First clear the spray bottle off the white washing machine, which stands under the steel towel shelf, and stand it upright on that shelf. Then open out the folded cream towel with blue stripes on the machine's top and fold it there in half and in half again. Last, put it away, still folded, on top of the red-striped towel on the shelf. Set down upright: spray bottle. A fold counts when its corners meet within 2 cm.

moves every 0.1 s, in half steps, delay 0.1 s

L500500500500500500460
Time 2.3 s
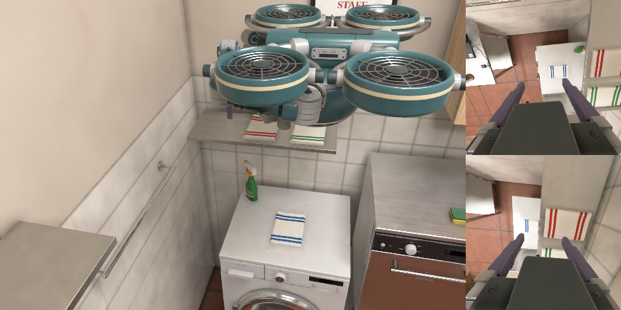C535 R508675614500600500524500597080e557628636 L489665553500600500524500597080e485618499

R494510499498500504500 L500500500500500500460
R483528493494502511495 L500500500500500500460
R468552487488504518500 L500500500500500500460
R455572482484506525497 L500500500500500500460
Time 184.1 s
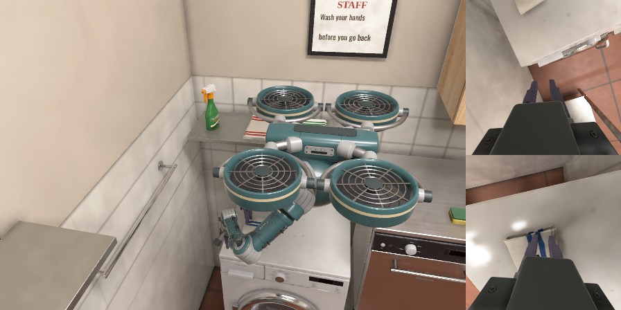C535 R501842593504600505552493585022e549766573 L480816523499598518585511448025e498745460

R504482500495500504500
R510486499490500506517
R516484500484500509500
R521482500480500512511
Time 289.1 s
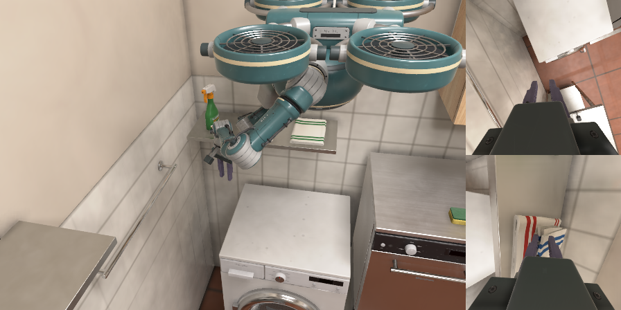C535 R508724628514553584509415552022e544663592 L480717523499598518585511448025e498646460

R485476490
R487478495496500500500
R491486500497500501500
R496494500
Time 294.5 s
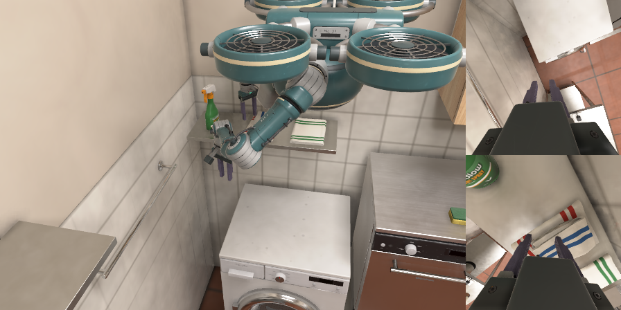C535 R506719643504600502580495560049e551654613 L480717523499598518585511448025e498646460

R500502500492462507500
R502502501492462507500
R502504501493460505500
R502504501493460505497
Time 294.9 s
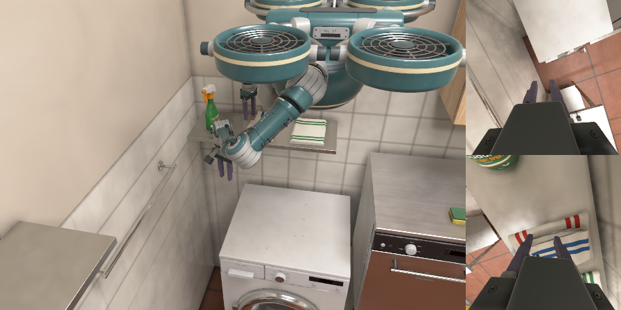C535 R506720643500600498564501577044e552653615 L480717523499598518585511448025e498646460

R502502501493462505500
R502502501492462507500
R500502500492460507500
R502504501493460505497
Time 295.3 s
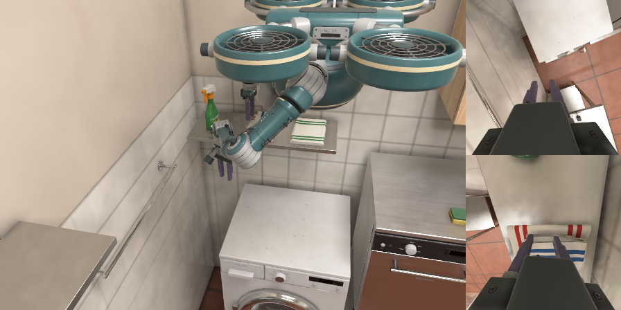C535 R506721643498600492540508591041e553652617 L480717523499598518585511448025e498646460

R502504501493462505500
R502504501493462505500
R500502500493460505500
R503504499493462505500
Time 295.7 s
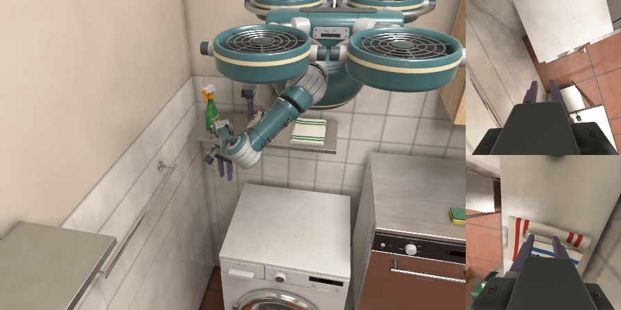C535 R507721643498599485510515598038e550649619 L480717523499598518585511448025e498646460

R502516501495474504500
R503530504
R502532501
R501526503500500500500
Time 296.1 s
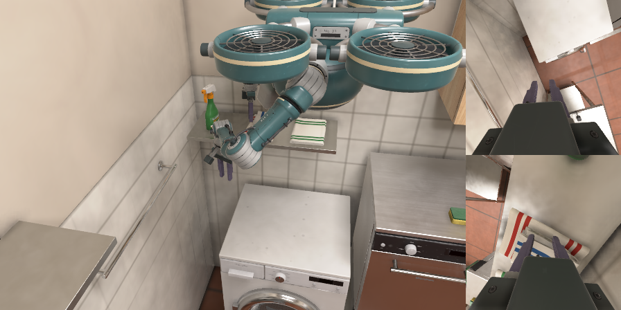C535 R507725643498598482495518598038e546648618 L480717523499598518585511448025e498646460

R500520500
R500518500
R500514500
R500510500500500500497
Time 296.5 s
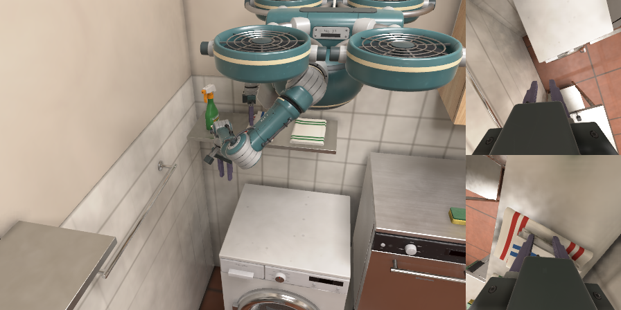C535 R507729643498598482495518598038e543647618 L480717523499598518585511448025e498646460

R500506500
hold
hold
hold
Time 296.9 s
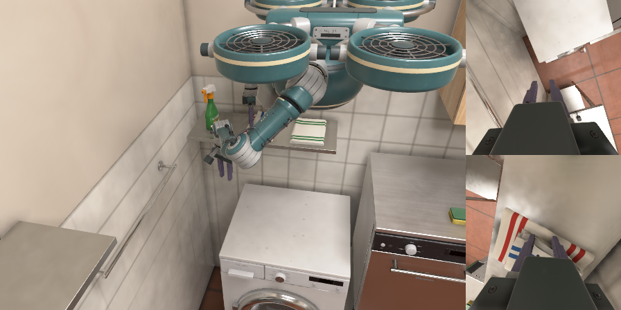C535 R507730643498598482495518598035e541646617 L480717523499598518585511448025e498646460

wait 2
R499500502498502508500
R499502502495504513500
R502502501496502511500
R500502500499500506510
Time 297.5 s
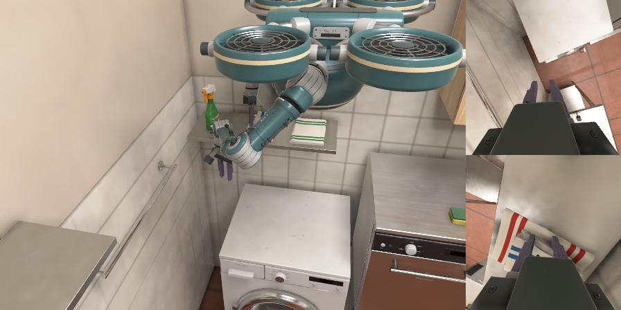C535 R507730644493598480495519598035e543647618 L480717523499598518585511448025e498646460

R499502497504500502500
R499500493506500501500
R500500491
hold
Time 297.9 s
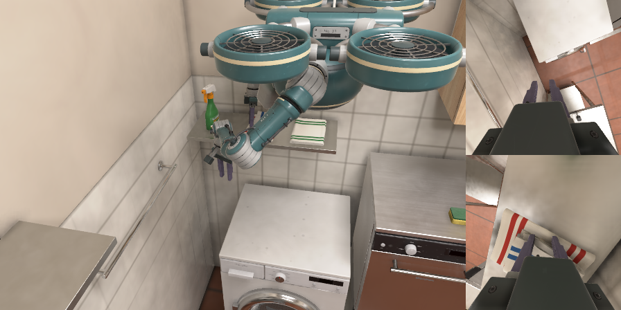C535 R507731643491598482494517598039e549650617 L480717523499598518585511448025e498646460

hold
hold
hold
R500502500496500500500
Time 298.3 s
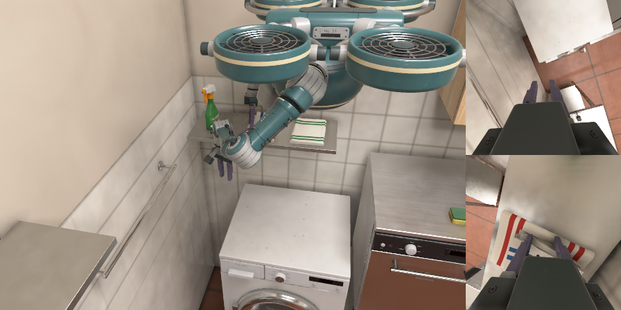C535 R507731642491598482494517598045e549650617 L480717523499598518585511448025e498646460

R498502504489500499500
R499502502487500500500
R499498497
hold
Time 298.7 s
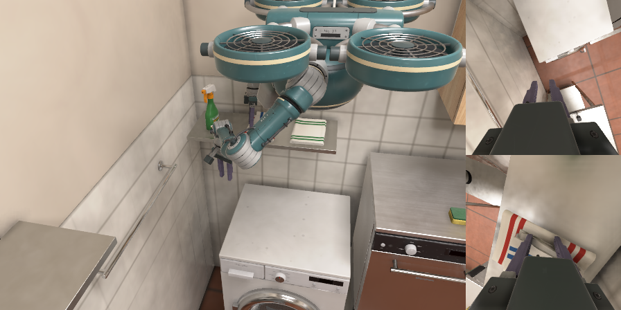C535 R507731643491596476494524597045e539643618 L480717523499598519585511448025e498646460

hold
hold
hold
R500504504506502501509
R499504502510502503500
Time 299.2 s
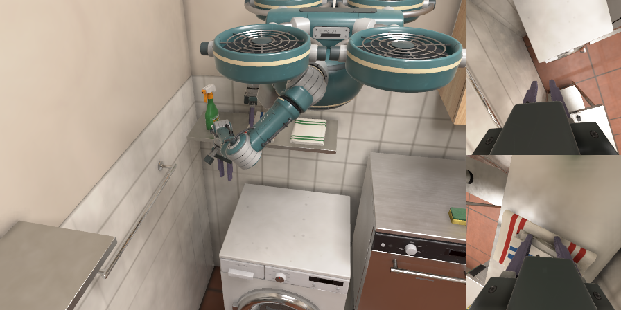C535 R507731643491597476494524597045e539644618 L480717523499598518585511448025e498646460

R502502496
R502500496504500502500
R501500498
hold
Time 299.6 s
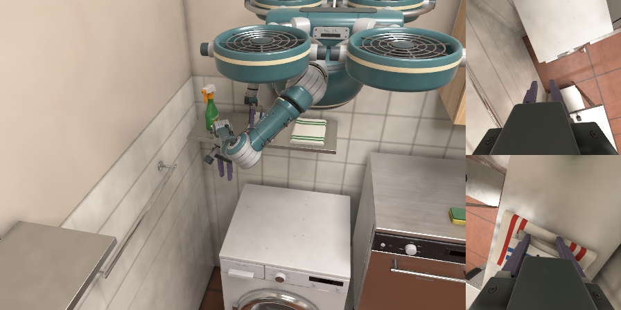C535 R507731642489597480495519598054e548649617 L480717523499598518585511448025e498646460

hold
hold
R500494500
R500486500
R499478502
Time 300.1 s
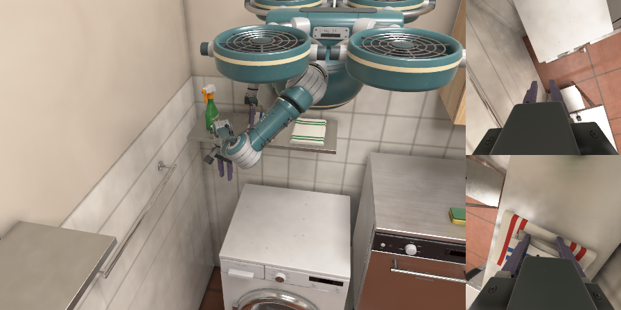C535 R507730642489598481495519598054e549650617 L480717523499598518585511448025e498646460

R497472501500502500500
R496466498506510497500
R497462494511520492500
R498462492516528491500
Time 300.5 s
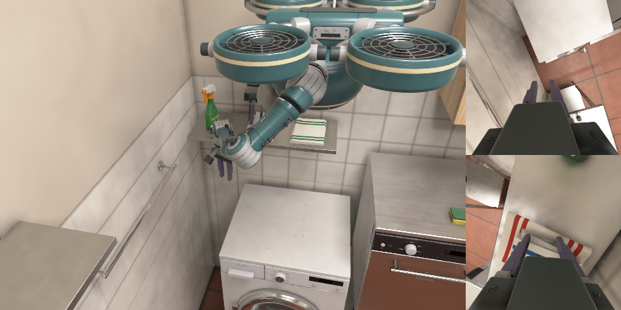C535 R507725642490598482497517598054e553651618 L480717523499598518585511448025e498646460

R496466491516532491500
R497478494512534491500
R496490498508536493500
R498498499505538496500
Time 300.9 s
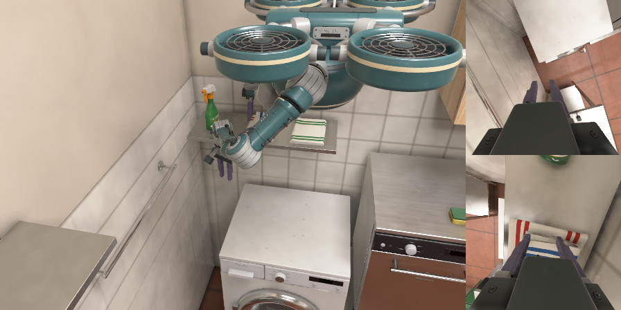C535 R506719641494600495519506598054e558653617 L480717523499598518585511448025e498646460

R500500500505538496500
R500500500505538496500
R499498502505538496500e495502497
R499498502505538496500
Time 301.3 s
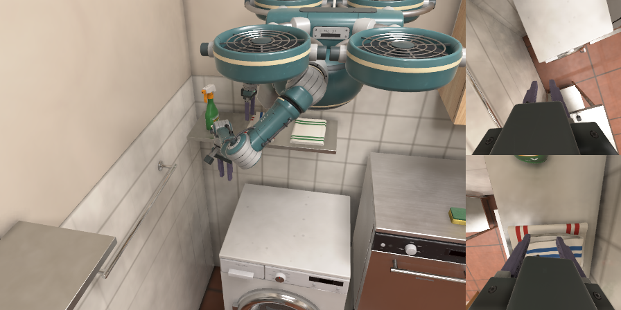C535 R506718641496600500544502590054e557654615 L480717523499598518585511448025e498646460

R499498502506538494500
R500500500505538496500
R500500500506538497500
R500500500506538497500
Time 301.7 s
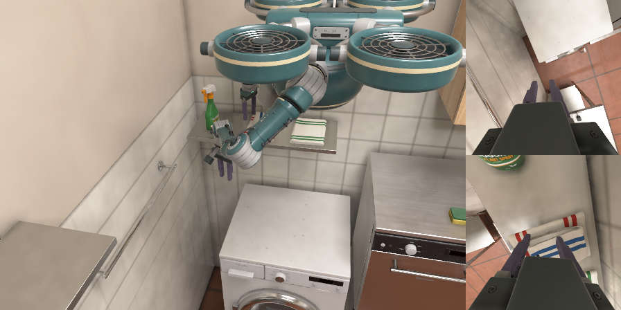C535 R506718641500600504566497575054e555655614 L480717523499598518585511448025e498646460

R498498499506538494500
R500500500506538494500
R500500500505538496500
R501500498505538496500
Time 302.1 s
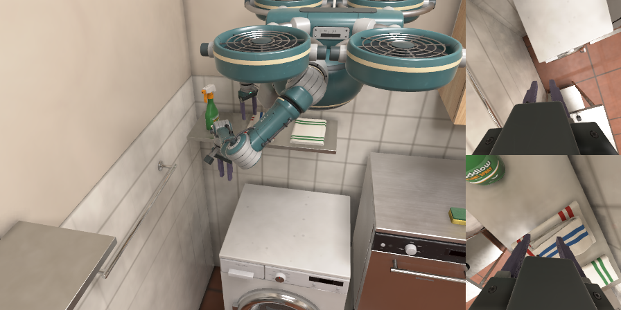C535 R506718641505600508583492555054e552656612 L480717523499598518585511448025e498646460

R500498500505538496500
R500500500506538494500
R500500500507538495500
R499500497506538497500
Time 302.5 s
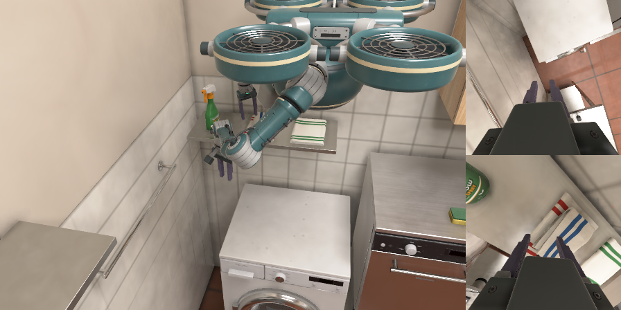C535 R506718641510599509594487531054e549656610 L480717523499598518585511448025e498646460

R499500497506536497500
R500498500505536496500
R500498500505538496500
R500498500505538496500
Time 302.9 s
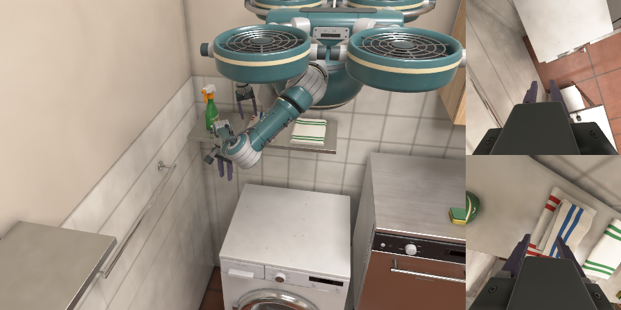C535 R506718641516598510599483501054e544655608 L480717523499598518585511448025e498646460

R499500497505538496500
R499500497505530496500
R499500497504522497500
R501500498503512499500
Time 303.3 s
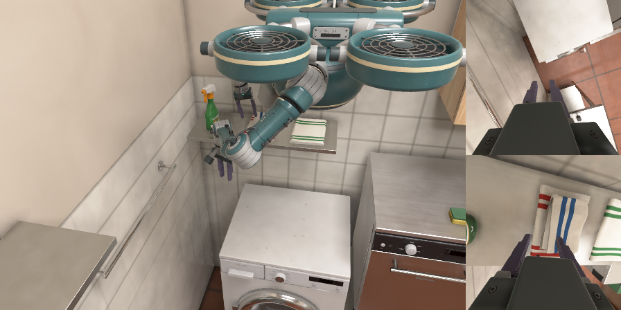C535 R506717641521597509596481477054e540654607 L480717523499598518585511448025e498646460

R500500500
hold
hold
R506502489498500504492
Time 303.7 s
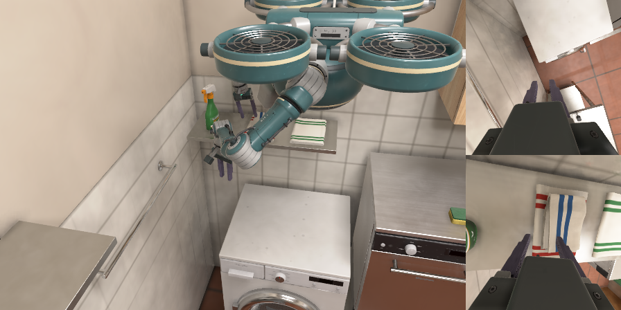C535 R506718640522597509595481474054e540654607 L480717523499598518585511448025e498646460

R512504479498498508473
R520508463497498514500
R523510453497498519460
R524514452496498520500
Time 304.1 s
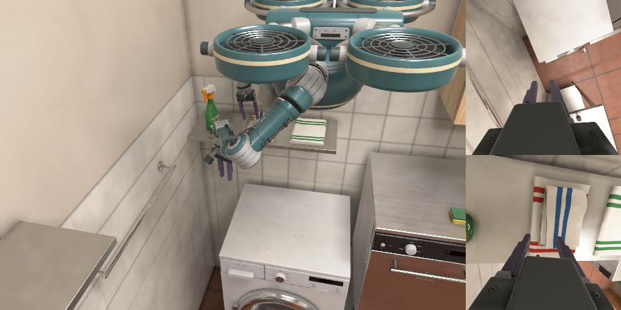C535 R509719634513599507596489475045e550661603 L480717523499598518585511448025e498646460

R520520459494498519468
R516528475494500515500
R509532487494500511500
R502526496
